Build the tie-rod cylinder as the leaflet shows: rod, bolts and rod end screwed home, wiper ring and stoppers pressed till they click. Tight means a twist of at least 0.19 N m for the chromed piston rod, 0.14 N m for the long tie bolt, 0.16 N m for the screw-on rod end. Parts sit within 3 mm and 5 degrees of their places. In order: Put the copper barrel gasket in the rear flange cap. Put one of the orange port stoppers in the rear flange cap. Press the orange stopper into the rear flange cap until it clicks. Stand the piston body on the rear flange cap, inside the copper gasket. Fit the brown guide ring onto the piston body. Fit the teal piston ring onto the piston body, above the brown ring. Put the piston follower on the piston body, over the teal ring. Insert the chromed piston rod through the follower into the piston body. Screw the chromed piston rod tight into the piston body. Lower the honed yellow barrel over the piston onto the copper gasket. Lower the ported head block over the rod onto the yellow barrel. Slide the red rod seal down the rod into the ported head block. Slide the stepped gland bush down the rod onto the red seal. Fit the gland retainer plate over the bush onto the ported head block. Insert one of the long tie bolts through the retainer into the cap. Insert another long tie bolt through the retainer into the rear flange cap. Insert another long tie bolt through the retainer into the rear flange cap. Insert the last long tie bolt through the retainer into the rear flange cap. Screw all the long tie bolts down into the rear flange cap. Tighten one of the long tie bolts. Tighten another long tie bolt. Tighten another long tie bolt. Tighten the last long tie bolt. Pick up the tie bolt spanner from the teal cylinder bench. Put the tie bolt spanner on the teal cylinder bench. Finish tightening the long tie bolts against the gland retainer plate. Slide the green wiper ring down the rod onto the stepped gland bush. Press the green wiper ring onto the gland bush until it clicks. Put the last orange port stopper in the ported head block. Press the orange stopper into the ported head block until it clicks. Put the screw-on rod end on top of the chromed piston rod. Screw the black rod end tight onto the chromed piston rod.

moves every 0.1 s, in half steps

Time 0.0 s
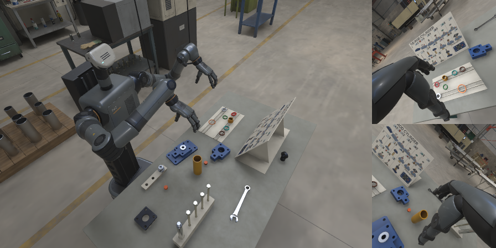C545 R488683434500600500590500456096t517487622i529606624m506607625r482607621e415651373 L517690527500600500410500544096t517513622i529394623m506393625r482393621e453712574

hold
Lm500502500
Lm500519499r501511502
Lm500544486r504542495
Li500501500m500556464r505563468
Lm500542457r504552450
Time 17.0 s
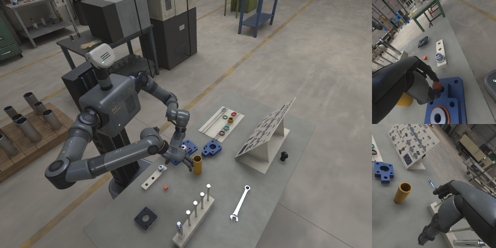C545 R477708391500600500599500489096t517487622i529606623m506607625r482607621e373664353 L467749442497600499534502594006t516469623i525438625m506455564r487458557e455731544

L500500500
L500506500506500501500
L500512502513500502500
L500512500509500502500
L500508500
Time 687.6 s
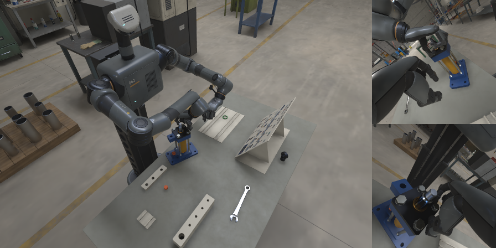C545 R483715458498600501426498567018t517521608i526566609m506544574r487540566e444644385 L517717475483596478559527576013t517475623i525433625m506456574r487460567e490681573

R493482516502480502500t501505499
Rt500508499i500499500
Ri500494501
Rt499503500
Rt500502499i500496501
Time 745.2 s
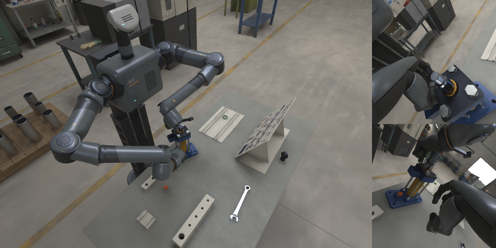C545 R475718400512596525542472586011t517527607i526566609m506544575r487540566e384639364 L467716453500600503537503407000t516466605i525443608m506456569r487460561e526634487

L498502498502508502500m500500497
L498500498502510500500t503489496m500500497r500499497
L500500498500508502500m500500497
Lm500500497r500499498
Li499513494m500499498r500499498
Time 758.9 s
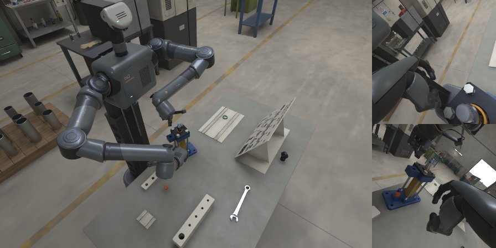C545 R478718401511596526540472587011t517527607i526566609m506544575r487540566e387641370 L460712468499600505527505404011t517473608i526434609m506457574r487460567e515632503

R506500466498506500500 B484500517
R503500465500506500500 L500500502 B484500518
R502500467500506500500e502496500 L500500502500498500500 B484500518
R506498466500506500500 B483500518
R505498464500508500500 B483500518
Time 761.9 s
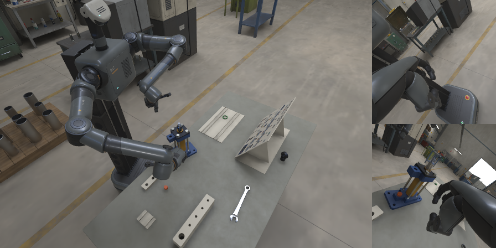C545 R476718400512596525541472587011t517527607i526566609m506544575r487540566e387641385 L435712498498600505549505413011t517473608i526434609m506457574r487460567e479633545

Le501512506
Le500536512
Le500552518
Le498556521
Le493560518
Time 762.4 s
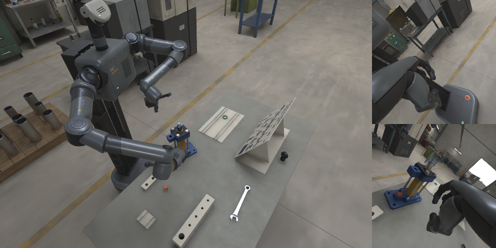C545 R476718400512596525541472587011t517527607i526566609m506544575r487540566e387641385 L435712498498600505549505413011t517473608i526434609m506457574r487460567e479642549

L508500498500492500500
L517498495500482500500
L528496488500474500500e505486517
L534496487500468500500
L540494486500464500500
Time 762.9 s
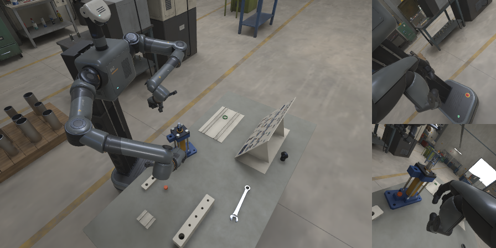C545 R475718400512596525541472587011t517527607i526566609m506544575r487540566e387641385 L441711495497600505566506425011t517473608i526434609m506457574r487460567e479645553

R500500502 L540494484500462500500
L542494484500462500500
L540494486500464500500
L540494486500462500500
L540494484500462500500
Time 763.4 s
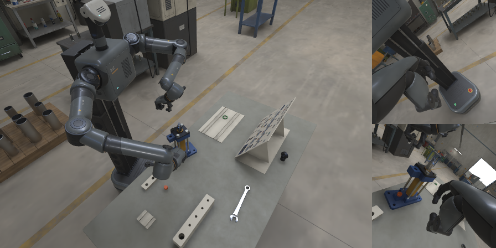C545 R476718400512596525541472587011t517527607i526566609m506544575r487540566e387641385 L451709492496600504587506450011t517473608i526434609m506457574r487460567e479645559

L540494484500462500500
L540496486500464500500
L540496486498464500500e501492516
L540494486500462498500
L538494485500462498500
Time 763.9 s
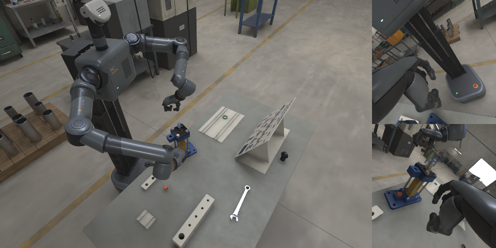C545 R476718400512596525541472587011t517527607i526566609m506544575r487540566e387641385 L464708487495600502599505488011t517473608i526434609m506457574r487460567e479644564

L538494485500464500500
L538494485498464500500
L538494485498462500500
L536494485500462500500
L535494483500464500500e500492510
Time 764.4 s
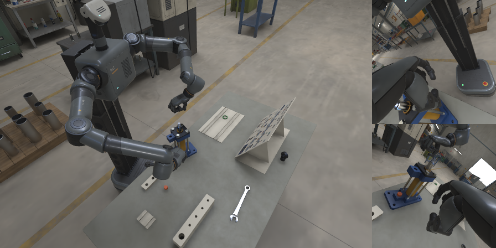C545 R476718400512596525541472587011t517527607i526566609m506544575r487540566e387641385 L474706483494600500597506523011t517473608i526434609m506457574r487460567e479644567

L533496481500464500500e500492510
L531496480500462498500e500494510
L529494480498462498500e499498515
L529494480498462500500e499494515
L525496481500464500500
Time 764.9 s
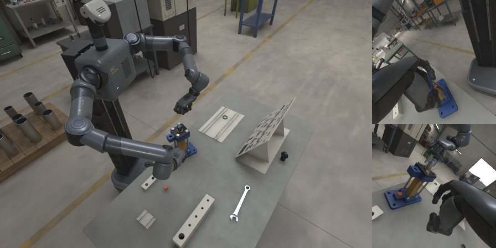C545 R476718400512596525541472587011t517527607i526566609m506544575r487540566e387641385 L482705477494600498583506555011t517473608i526434609m506457574r487460567e479642570

L524496479500464500500
L522496475498462500500
L520496476498462498500
L516496477500464498500
L513496475500464500500
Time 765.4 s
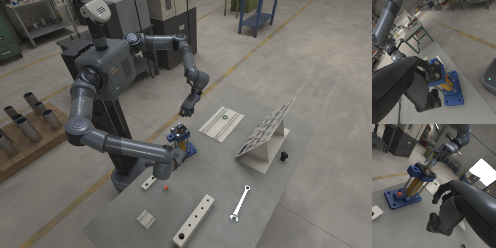C545 R476718400512596525541472587011t517527607i526566609m506544575r487540566e387641385 L488704470496600497559505581011t517473608i526434609m506457574r487460567e479641572

L511496473498462500500
L511498471498462498500e502482500
L508498470500464498500
L504496469500464500500
L500496467498462500500
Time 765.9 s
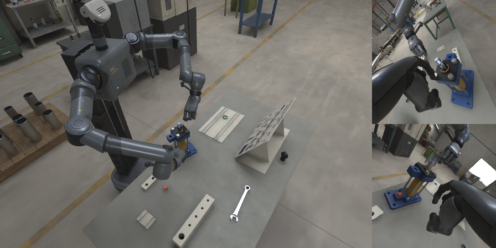C545 R476718400512596525541472587011t517527607i526566609m506544575r487540566e387641385 L490704462497600496527505596011t517473608i526434609m506457574r487460567e479637571

L500498467498462498500
L495500466500462498500
L491500465500462500500
L489500463498462500500
L487504464498464498500
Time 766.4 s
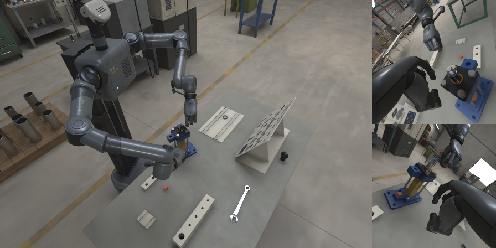C545 R476718400512596525541472587011t517527607i526566609m506544575r487540566e387641385 L489703453498600495495505600011t517473608i526434609m506457574r487460567e480635567

L488512472500464498500
L492522479500462500500
L496528489498470500500
L499534496498480500500e495534497
L500526500500490500500
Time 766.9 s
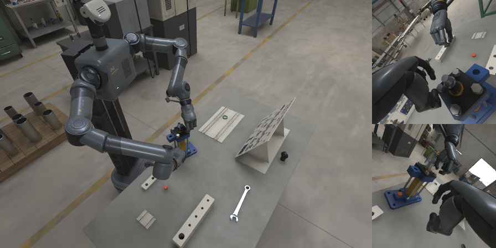C545 R476718400512596525541472587011t517527607i526566609m506544575r487540566e387641385 L487710448500600494466505594011t517473608i526434609m506457574r487460567e479645563

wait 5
L498500500
hold
hold
L496504501504486499500
L492508502508472500500
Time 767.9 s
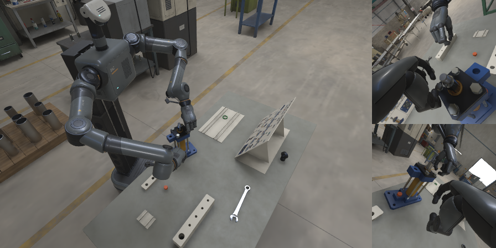C545 R476718400512596525541472587011t517527607i526566609m506544575r487540566e387641385 L487711449501600496462504592011t517473608i526434609m506457574r487460567e479646563

L494512501506468501500
L498514500504470501500
L498514500502480500500
L500512502500490500500
L500510502500496500500
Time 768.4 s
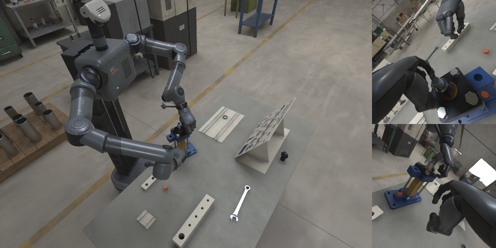C545 R476718400512596525541472587011t517527607i526566609m506544575r487540566e387641385 L486715449500600499443501582011t517473608i526434609m506457574r487460567e478651560

hold
hold
L500502500
hold
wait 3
L500502500
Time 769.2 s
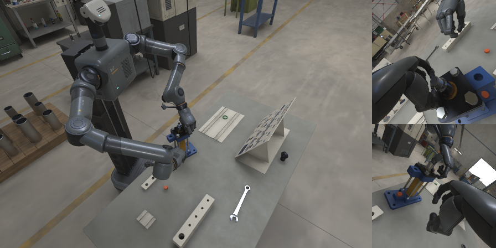C545 R476718400512596525541472587011t517527607i526566609m506544575r487540566e387641385 L486715449500600499442501582011t517473607i526434609m506457574r487460567e478652559

L500504500498500498500
hold
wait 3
Lt500497500i500502500
Lt500495500i500505500
hold
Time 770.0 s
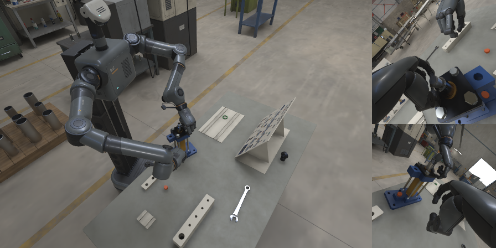C545 R476718400512596525541472587011t517527607i526566609m506544575r487540566e387641385 L486716449501600499442501582006t517470607i525437609m506457574r487460567e478652559

Li500505500
Li500505500
Lt500499500i500501500
Lt500498500
Lt500496500i500499499
L503502504500502500500
L502504502500504500500t500496500
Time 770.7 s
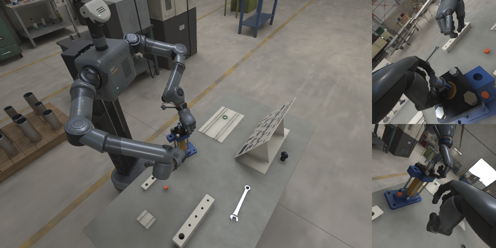C545 R475718400512596525541472587011t517527607i526566609m506544575r487540566e387641385 L486716449501600498443502582004t517467608i525437609m506457574r487460567e478652560

L502502500500506500500
Li500501500
Lt501499499i500503499
Lt502493496i499509496m500500498r500500497
R500500498 Lt503487493i499513493m500500497
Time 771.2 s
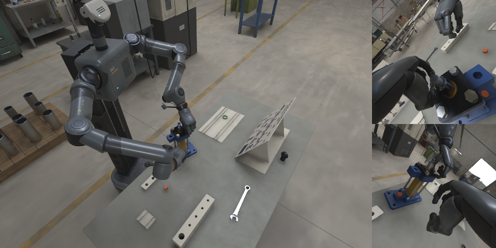C545 R475718400512596525541472587011t517527607i526566609m506544575r487540566e387641385 L486716449501600498445502584003t517466607i525438608m506456574r487460566e478652560

L500504500500502500500t503486493i499513493r500500497
L500506500500510500500m500500497r500500497
L502512502502516502500i499510497m500500497r500500497e503488504
L505510495500520502500t502489496m500500497r500500497e504482501
L506508491500522500500t502490497i500503501m500500497r500500497
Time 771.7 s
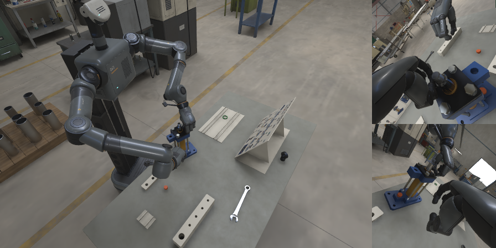C545 R475717401512596525541472587011t517527607i526566609m506544575r487540566e387641385 L486715449501600497456503590000t517456602i524450603m506456569r487460561e478649561

L505512493502522500500t502492499i499505499m500500497
L502512498502520502500t502493499i499506498m500500497r500499497
L500512502502512502500t501504506i500498505m500500508r500500508
Lt504505505i500497504m500500508r500500508
Lt505499502i500502501m500500504r500500504
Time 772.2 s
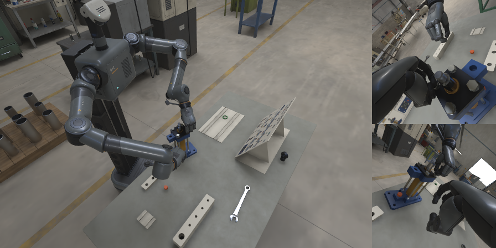C545 R475717401512596525541472587011t517527607i526566609m506544575r487540566e387641385 L486714449500600497467503594000t514456605i524451607m506457573r487460565e479646561

R502502500 L498516500t506490495i499509494m500500497r500500497
R504502499 Lm500500497r500500497
L500510500t505498499i500502498m500501500r500500499
L498498500500496500500t503513505i501486505m500501505r500500503
L498492498500492500500t502522507i502478507m500500506r500500504
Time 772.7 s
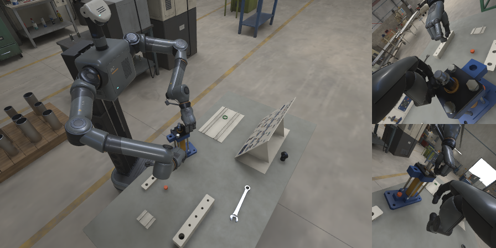C545 R476718401512596525541472587011t517527607i526566609m506544575r487540566e387641385 L486714449500600498465502594000t514451603i524456604m506457570r487460563e479646561

L498490498500488500500t502521506i502480505m500500505
L500494498500482500500t503514503r500500502
L500498500500478500500m500500501
L498504502500480500500
L498508500500482500500
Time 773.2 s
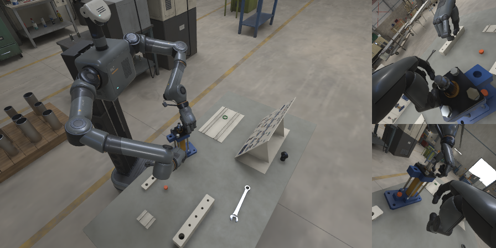C545 R476718400512596525541472587011t517527607i526566609m506544575r487540566e387641385 L486714449500600498449502586010t517472608i526436609m506456575r487460567e479649561

L498508500500486500500
L500510500500490500500
L500508500
L500506500
hold
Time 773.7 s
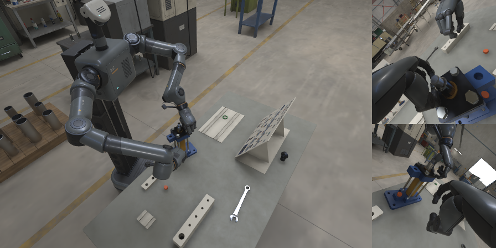C545 R476718400512596525541472587011t517527607i526566609m506544575r487540566e387641385 L486716449500600498444502583010t517472608i526436609m506456575r487460567e478651560

hold
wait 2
Lt500496500i500503500
L502504502t500495500i500505500
hold
L502506502i500505500
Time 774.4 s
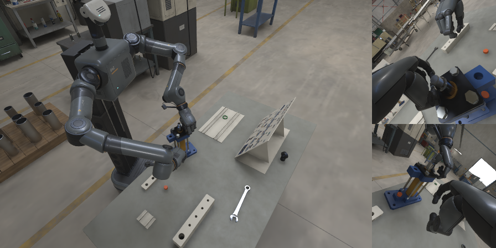C545 R476718400512596525541472587011t517527607i526566609m506544575r487540566e387641385 L486716449500600498444502583004t517468608i525438609m506456575r487460567e478651560

L500506502500502498500i500501500
L500506502
Lt500497500
Lt500497500
Lt500496500
Lt500501500
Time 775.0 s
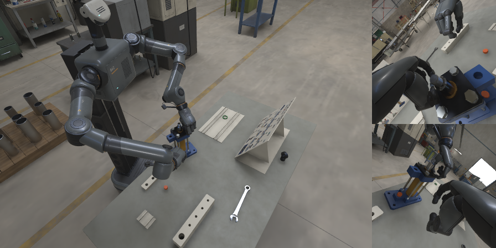C545 R475718401512596525541472587011t517527607i526566609m506544575r487540566e387641385 L486716449501600498445503583003t517467607i525438609m506456575r487460567e478652560

L502506502500502500500t501496498i499507497m500500499r500500499
L502506500500504500500t502490495i499512494m500500497r500500497
L502506502500506500500t503486494i499515492
L500504502500508500500m500500497r500500497
L500502502500510500500m500500497r500500497
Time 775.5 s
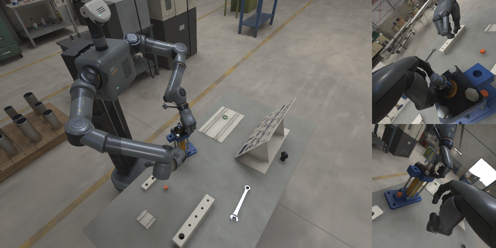C545 R476718400512596525541472587011t517527607i526566609m506544575r487540566e387641385 L486716448500600497449502586000t517463605i525443606m506456572r487460564e478651561

L500502502502510498500i499510496m500500497r500500497
L500500502501510496500t502489496m500500497r500500497
Lm500500497r500500497
Li499511495m500500497
Lm500500497r500499498
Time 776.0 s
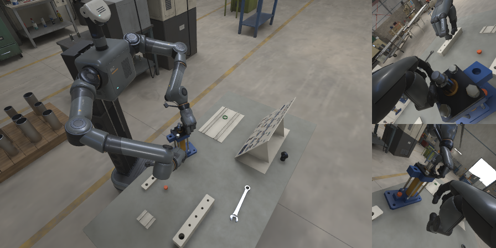C545 R476718400512596525541472587011t517527607i526566609m506544575r487540566e387641385 L487716449499600496454503589000t517463605i525443607m506456567r487460559e478650561

R498500498 L498502498m500500497r500499498
Lm500499498
L496502499504506497500m500499498r500499499
R500500500 L496502499504508497500e503486495
L496502499503508495500r500499499
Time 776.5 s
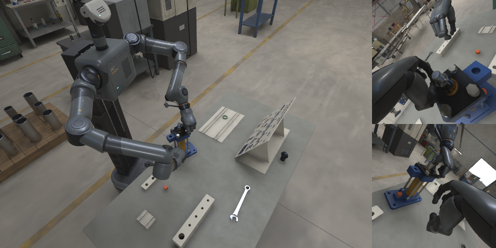C545 R476718400512596525541472587011t517527607i526566609m506544575r487540566e387641385 L487716448499600496456503590000t517464605i525443607m506455563r487458557e478649561

L496502499503510495500r500499499
L496502499504510497500t502488496
L496502499504510497500
hold
hold
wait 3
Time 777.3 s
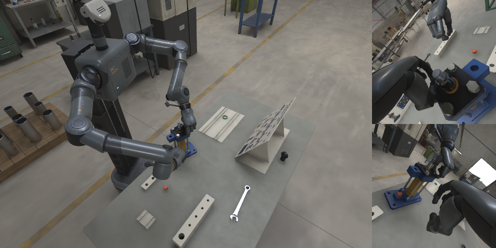C545 R476718400512596525541472587011t517527607i526566609m506544575r487540566e387641385 L487716449499600497461503592000t517464605i525443607m506455563r486457556e479648561

L494502499
L491502498501504496500
hold
L489502498502506498500
hold
hold
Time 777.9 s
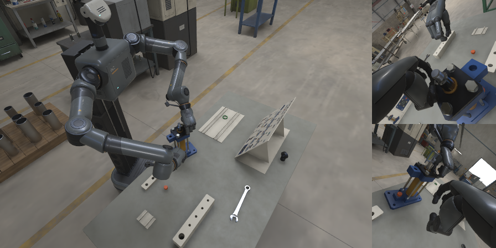C545 R476718400512596525541472587011t517527607i526566609m506544575r487540566e387641385 L486716448499600496463503593000t516463605i525443607m506455563r486457556e479648561

R500498500 L494500501503504495500
hold
hold
R500500502 L506500501t504489496i499507497
Lt504489496i500506497
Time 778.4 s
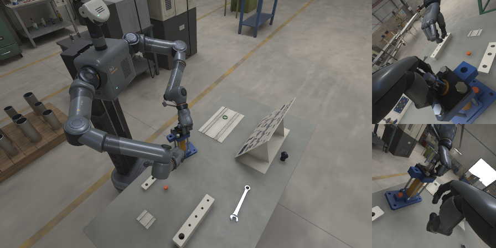C545 R474717400512596525541472587011t517527607i526566609m506544575r487540566e387641385 L482716448500600496466503594000t516456603i524450604m506455563r486457556e479648561

L527502505t503492497i499507497
R511504504 Lt505493498i500507497
R509502504 L509502504500500500500t508495500i499507497m500500501r500500501 B500500500
L507504503t507498501i499505498m500500502r500500502
Lt508500502i500503499m500500503r500501503
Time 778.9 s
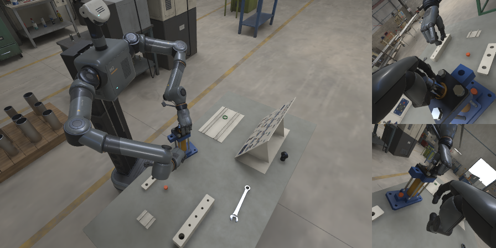C545 R475717400512596525542472587011t517527607i526566609m506544575r487540566e387641385 L481716447500600496467504594000t511454603i524450607m506455564r486457557e479648560

R500500500 Lt507502503m500501504r500501503
Li500502499m500501504r500501503
Lm500501503r500501503
R502502500 Lm500500502
L507506503t508500502i500503498m500500502
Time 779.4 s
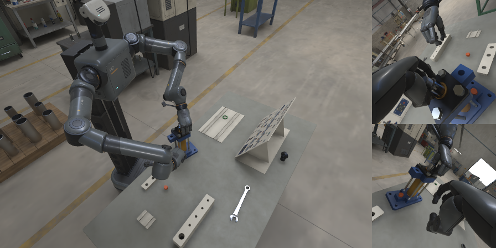C545 R475717400512596525542472587011t517527607i526566609m506544575r487540566e386641385 L481715447500600496468504595000t510454604i524449609m506456569r487459561e479648560

R502500500 Lt507500501r500500501
R504500501 L507504503
hold
hold
L507504503
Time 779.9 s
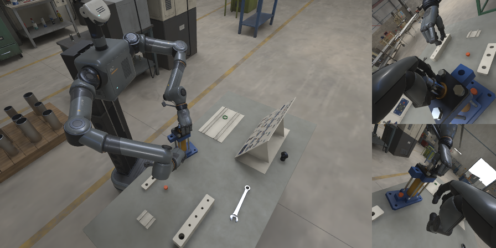C545 R475718400512596525542472587011t517527607i526566609m506544575r487540566e386641385 L481716447499600496468503595000t511455605i524449609m506456571r487459563e479648560

hold
hold
hold
hold
hold
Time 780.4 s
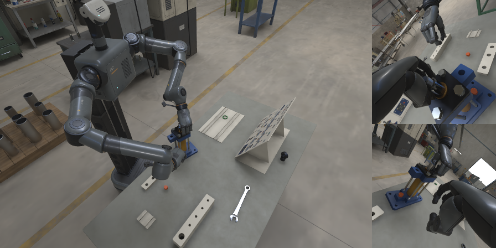C545 R475718400512596525542472587011t517527607i526566609m506544575r487540566e386641385 L481715447500600496467503595000t511456605i524449609m506456571r487459563e479648560

hold
hold
hold
L507502503t505500500i500503498r500500501
L507498503t503506501i500496499m500500502r500501502
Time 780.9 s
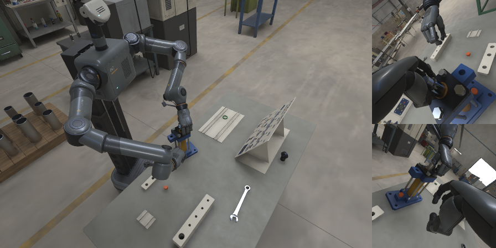C545 R475718400512596525542472587011t517527607i526566609m506544575r487540566e386641385 L482715447500600496467503594000t513456605i524449608m506456571r487459563e479648560

L509494502t502513502i501488500m500500504r500501503
L508490500t502515503i501486501r500501503
L513484502500504500500t503512502
L518484507500508500500t502506500
L522488508500508500500
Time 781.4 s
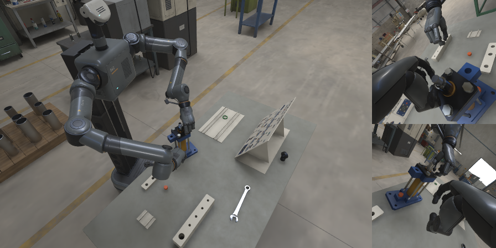C545 R475718400512596525542472587011t517527607i526566609m506544575r487540566e386641385 L485713448499600497470503595010t517472608i526435609m506456574r487460566e480644561

L522492506500508498500
L517496503498506498500
L511498504500504500500
hold
hold
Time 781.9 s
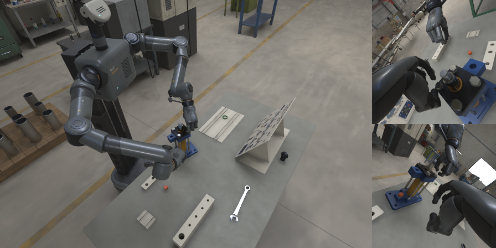C545 R475718400512596525542472587011t517527607i526566609m506544575r487540566e386641385 L489712449500600497474503597010t517472607i526435609m506456574r487460566e480642562

hold
hold
L496504499500490500500
L493506497502480500500
L493510497502472500500
L498512498500470500500
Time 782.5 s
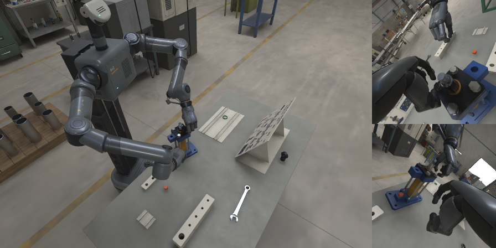C545 R475718400512596525542472587011t517527607i526566609m506544575r487540566e386641385 L488712449500600497465502594010t517472607i526435609m506456574r487460566e479646561

L500514502500476500500e497518494
L500512502500484500500
L500508500500492498500
L498508500
hold
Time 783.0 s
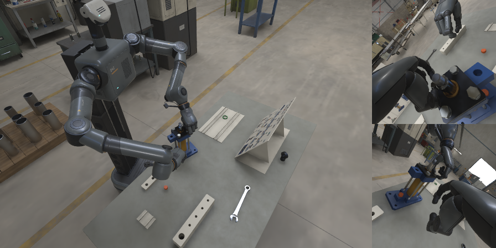C545 R475718400512596525542472587011t517527607i526566609m506544575r487540566e386641385 L488716449501600497450503586010t517472607i526435609m506456574r487460566e479649560

hold
hold
Lt501500501
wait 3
L500502502t500496500i500505500
hold
L500504502i500505500
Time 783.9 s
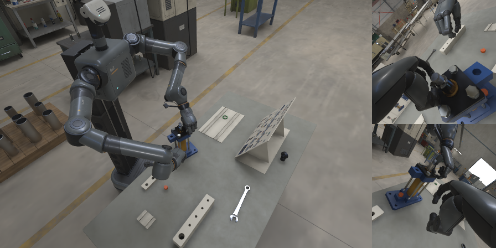C545 R475718400512596525542472587011t517527607i526566609m506544575r487540566e386641385 L488716449501600497450503587005t518469607i525438609m506456574r487460566e479649561

Lt500498500i500505500
L500506502i500505499
Lt500498500i500500499
L501508504500502500500t500497500
L503508504500506500500t500496500
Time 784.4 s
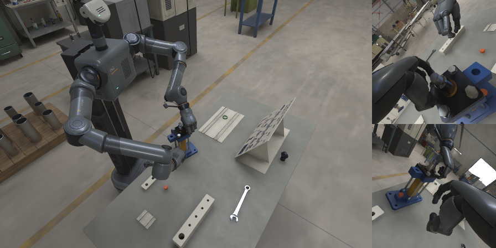C545 R475718400512596525542472586011t517527607i526566609m506544575r487540566e386641385 L487716449501600497451503587004t517468607i525438609m506456574r487460566e479649561

hold
Lt500497501i500501500
Lt501500500i500502499
Lt501494497i499508496m500500498r500499498
Lt502488494i499513493m500500497r500500497
Lt503486494i499514493
Lt503487495m500500497r500500497
